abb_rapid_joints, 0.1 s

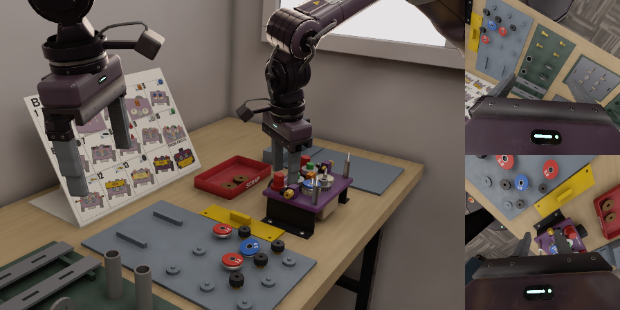R joints 106 24 -123 97 -69 9 -80, 487 -146 148, 0 -12 -99, 87 -49 6, 48. L joints 132 43 -137 90 -71 37 152, 524 286 304, -4 -14 -99, -36 92 -11, 110. Torso joints 845. Base. Camera 85 652 541, 51 -77 -38, -82 -57 3
T_ROB_R: MoveAbsJ [106.4,24.2,-123.2,96.7,-68.6,9.1,-80.5], vmax, fine, tool0;
T_ROB_R: g_MoveTo 47.5;
T_ROB_L: MoveAbsJ [132.4,42.7,-136.8,90.0,-70.8,37.1,152.0], vmax, fine, tool0;
T_ROB_L: g_MoveTo 110.0;
Set_torso [845.5];
Set_base [0.0,0.0,0.0];

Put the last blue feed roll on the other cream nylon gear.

T_ROB_R: MoveAbsJ [105.7,11.8,-126.1,90.2,-68.5,11.7,-92.3], vmax, fine, tool0;
T_ROB_L: MoveAbsJ [132.3,42.8,-136.8,90.1,-70.7,37.0,152.1], vmax, fine, tool0;
Set_torso [846.8];
Set_base [-0.1,0.0,0.0];
